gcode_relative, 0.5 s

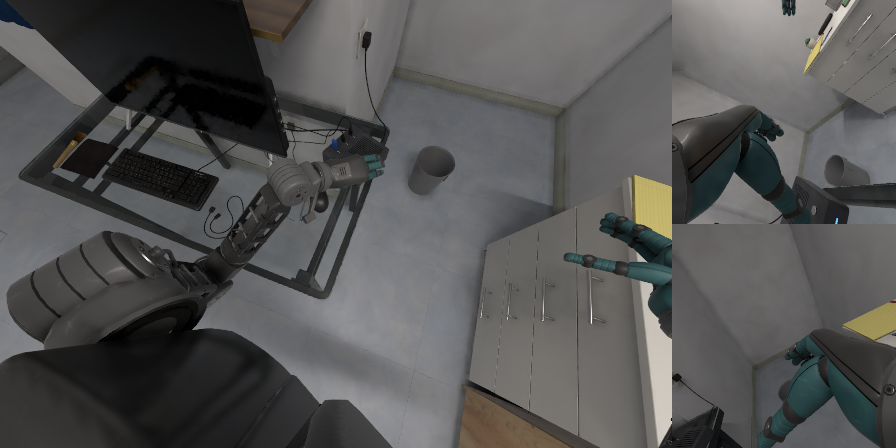R 604 -217 306, 18 83 -52, 98 -18 5, 96, tips 15 -12 123, 21 106 124, 4 106 125, -13 107 122. L 490 222 175, 57 15 -81, -69 62 -37, 96, tips 15 12 123, 21 -105 124, 4 -106 125, -13 -107 122. Camera 201 38 689, 27 25 -93, 68 -73 0

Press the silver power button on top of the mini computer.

M2
